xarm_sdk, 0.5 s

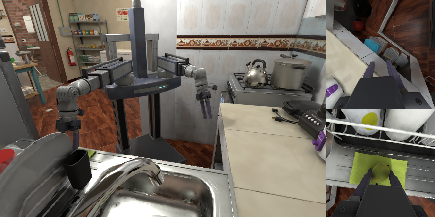R 498 -575 27, 21 -20 -96, -67 -74 0, 47. L 589 106 41, 43 -5 -90, -89 11 -43, 35. Camera 1167 -526 474, -78 47 -42, 52 86 -1
right.set_servo_cartesian([498.0, -575.0, 27.1, 179.9, -16.9, -41.9])
right.set_gripper_position(495)
left.set_servo_cartesian([588.9, 106.1, 40.9, -154.2, 0.0, -96.8])
left.set_gripper_position(375)

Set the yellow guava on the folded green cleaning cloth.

right.set_servo_cartesian([497.9, -575.1, 27.0, 179.9, -16.9, -41.9])
right.set_gripper_position(792)
left.set_servo_cartesian([588.9, 106.0, 40.5, -154.2, 0.0, -96.8])
